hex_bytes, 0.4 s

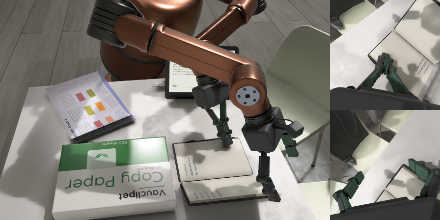R 304 631 428, 47 84 -27, -54 3 -84, 138. L 195 694 605, 34 82 -47, -81 0 -58, 0. Camera 727, 1 69 72, 100 -1 0

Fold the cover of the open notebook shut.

78960B5B48008008000008048047F2800800800FF3
